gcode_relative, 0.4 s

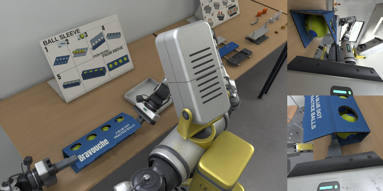R 318 -30 18, 13 74 -66, 99 -17 1, 0. L 351 249 89, -27 -96 -2, -14 2 99, 2. Base. Camera -110 495 899, 42 -57 -70, -77 -64 6

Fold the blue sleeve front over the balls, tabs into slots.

T1 G91 G1 X0.0 Y0.0 Z0.0 A0.0 B0.0 C0.0 S4.3
T2 G91 G1 X-1.2 Y0.8 Z-6.6 A-1.4 B-9.2 C0.0 S0.4
